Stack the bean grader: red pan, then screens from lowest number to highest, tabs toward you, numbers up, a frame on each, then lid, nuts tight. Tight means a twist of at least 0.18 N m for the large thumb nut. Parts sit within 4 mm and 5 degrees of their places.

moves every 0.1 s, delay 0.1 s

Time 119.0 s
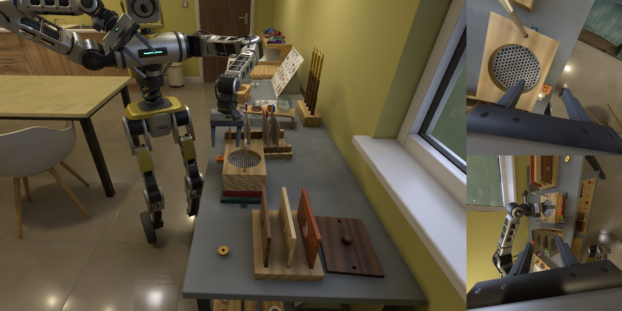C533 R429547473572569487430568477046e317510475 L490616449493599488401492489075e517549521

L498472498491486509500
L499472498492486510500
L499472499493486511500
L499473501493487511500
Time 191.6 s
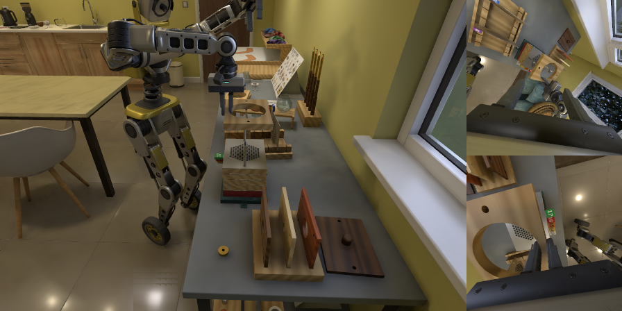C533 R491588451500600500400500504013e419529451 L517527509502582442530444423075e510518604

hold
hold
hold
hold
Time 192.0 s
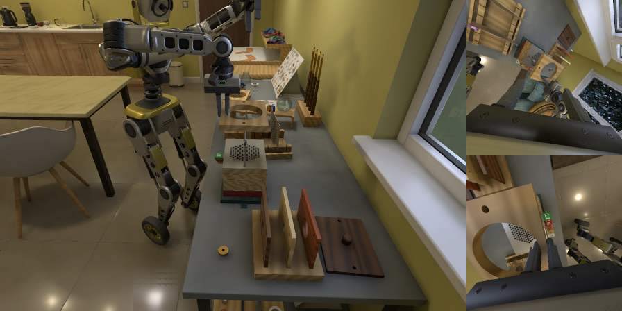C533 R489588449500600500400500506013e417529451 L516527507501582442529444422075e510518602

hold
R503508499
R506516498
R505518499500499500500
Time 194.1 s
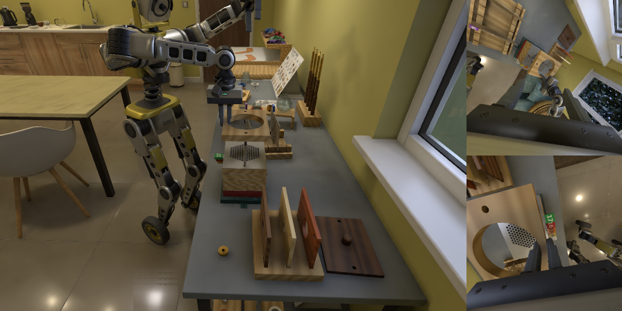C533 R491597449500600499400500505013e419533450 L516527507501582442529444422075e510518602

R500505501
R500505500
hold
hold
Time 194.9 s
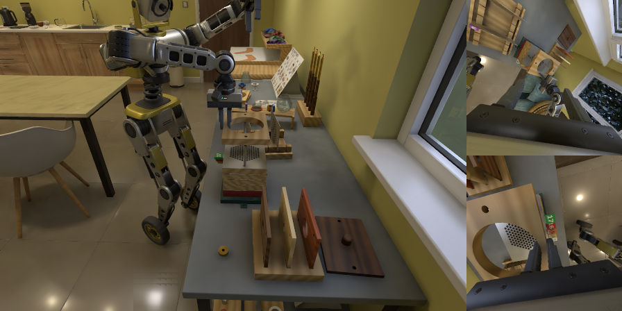C533 R491602449500600499400500505013e419535450 L516527507501582442529444422075e510518602

R499538499
R499531499
R500523499e505508501
R500515499
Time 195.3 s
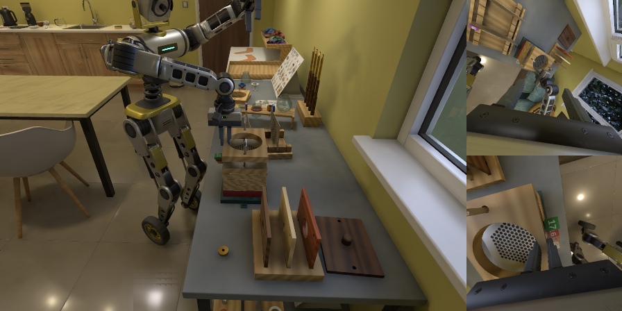C533 R491617449500600500400500505013e421543449 L516527507501582442529444422075e510518602

R500509499500500500516
R499505499
hold
R500500500
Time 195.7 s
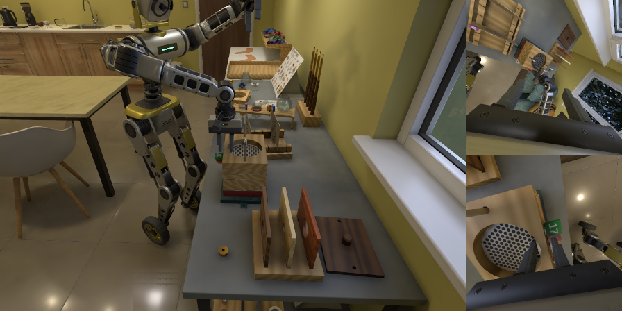C533 R490622449500600500400500505029e422544449 L516527507501582442529444422075e510518602

hold
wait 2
R500483500 L507507504498502501500
R501465501500502499517 L515514508496504502500
R504456504500508496500 L519517511494504503500
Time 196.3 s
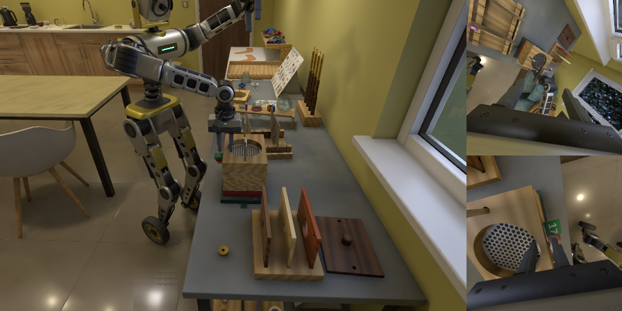C533 R490620449500600500400500505029e422543449 L517528508500581441528444422075e511519603

R506456508501513493500 L519518511494505503500
R510459515502516492500 L520520511494505503500
R516464522502517492500 L522520512494505504500
R522474531503517491500e506483509 L522521513493505504500
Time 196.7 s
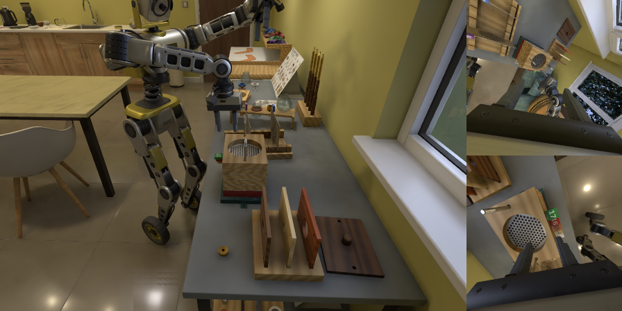C533 R493601452509600500403509522046e417534449 L526536512492575435525438426075e515528610

R525484537503517491500 L522521513493505503500
R526492539504516491500 L521520513493505503500
R526497539505516491500 L522520513493505503500
R526500540505516491500 L522520513493505503500
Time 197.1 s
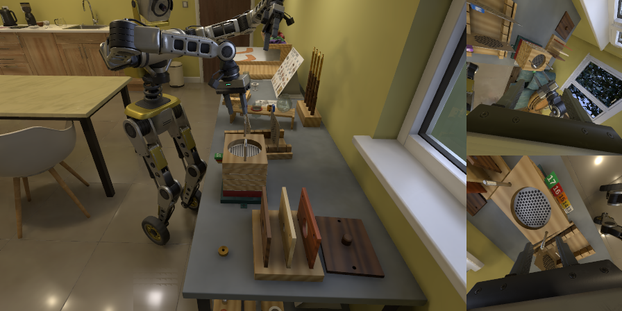C533 R504593467523597500414520546046e421529453 L535545518483568428523432430075e518539617

R526500541506516491500 L522520513494505503500
R525500541507516491500e518494518 L521519513494505503500
R525500539507516491500 L520518512494505503500
R526499539507516491500 L518517511494504502500
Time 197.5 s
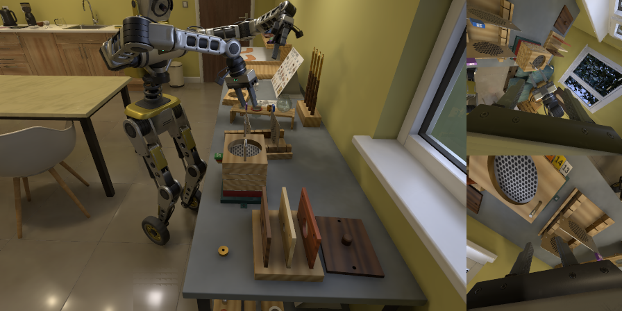C533 R515593484535594501430525567046e429527460 L545553524474559424521426436075e518547619

R526498540508515491500 L515514509495503502500
R526498540508515491500 L512512508496503502500
R526499540509515491500 L510509505497502501500
R526499540510515491500 L506505503498501501500
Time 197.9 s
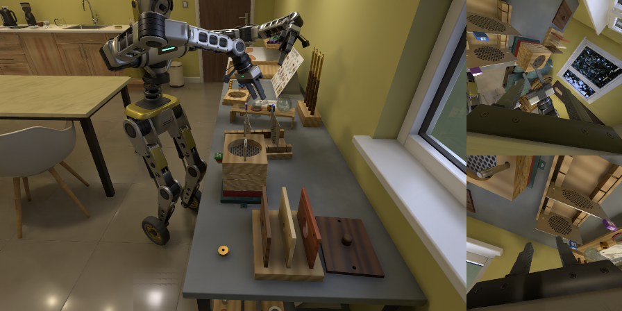C533 R527592502548588502451525584046e438525470 L552560528468552421520422441075e519552619

R526499540510514492500e519499531
R525501540510514491500 L500500500
R525505539510514491500
R523514536511513491500
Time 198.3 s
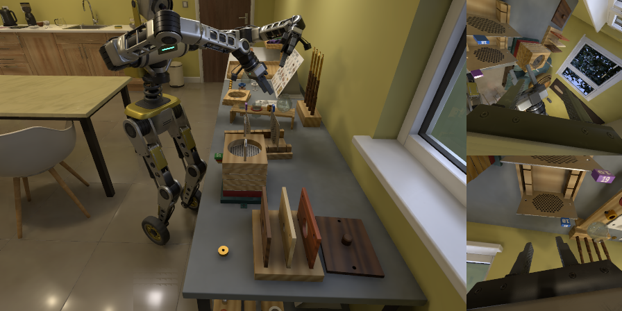C533 R538592519559581502474517595046e447525483 L553561528467550420521421442075e519553618

R520521531511512492500e515523521
R513528520510510493500e512533506
R506530509508508495500e508531499
R502519502504504497500
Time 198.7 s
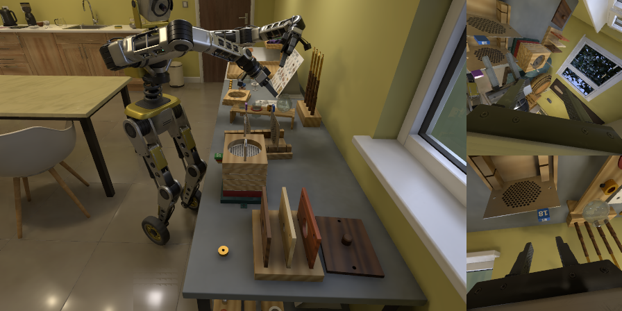C533 R547601532568573503492504600046e454535492 L553561529467550420521421442075e519553618

R500506500
hold
hold
hold
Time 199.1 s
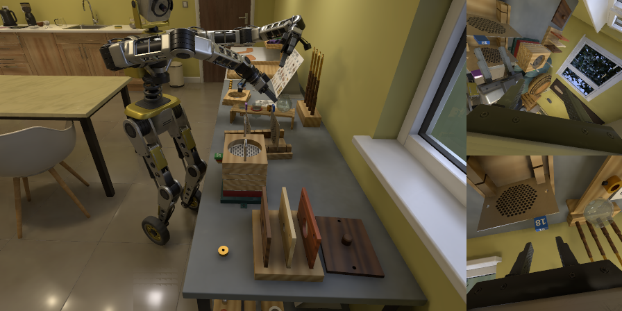C533 R547606533570571503496500600046e455539492 L553561529467550420521421442075e519553618

hold
R500513500500500499500e501515495
R501525500e502525495
R501527500501500499500
R500520500
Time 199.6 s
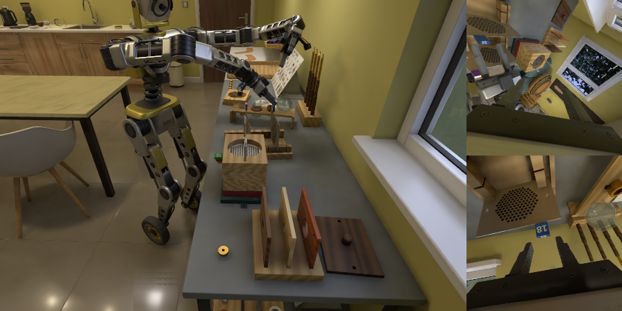C533 R547611533571570503496500600046e455545491 L553561528467550420521421442075e519553618

R499515500
R500510500
R500505500e500508498
R500502500e500506498
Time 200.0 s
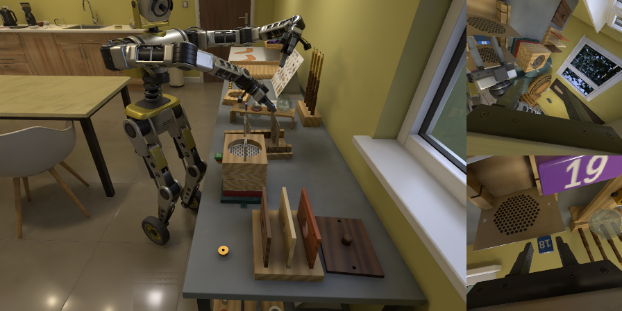C533 R547618533571570503496499600046e456550491 L553561528467550420521421442075e519553618

hold
R500500500500500500460
R500500500500500500460
R500500499499500500472
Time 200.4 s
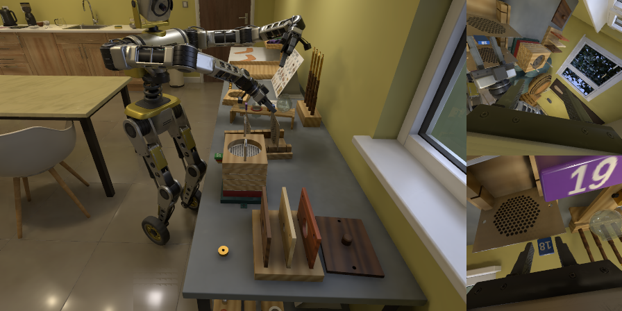C533 R547618533571570504496499600028e456551490 L553561528467550420521421442075e519553618

hold
R500500500500500500500
hold
hold
R500496501
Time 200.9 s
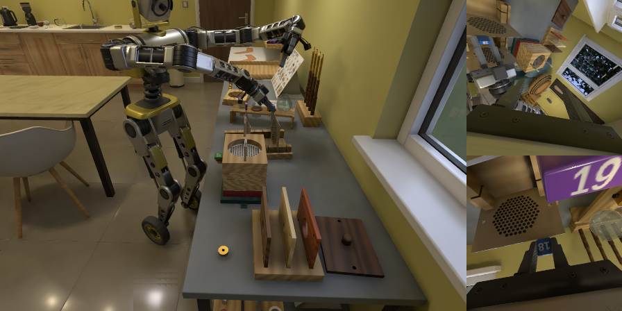C533 R547618532571570503496500600026e456551490 L553561528467550420521421442075e519553618

R501492501
R501488500
R501486499
R500481499
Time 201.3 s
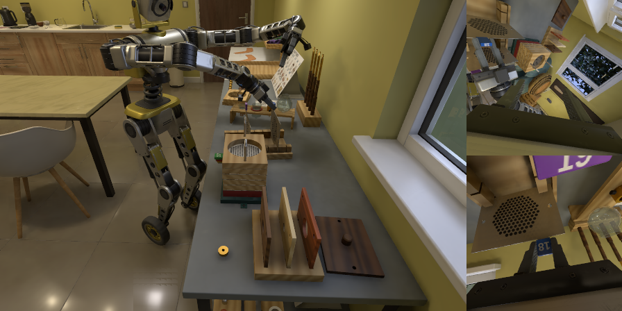C533 R548615533571570503496500600026e455550490 L553561529467550420521421442075e519553618

R500475499
R500464500
R499456501e495473498
R499454501e494472499
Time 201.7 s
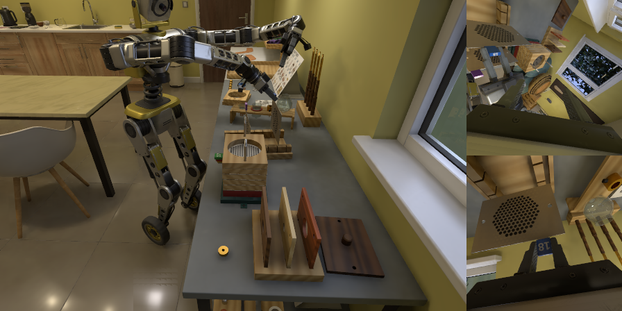C533 R547602533571570503496500600026e454543488 L553561528467550420521421442075e519553618

R500459500
R500476500
R500492500
hold
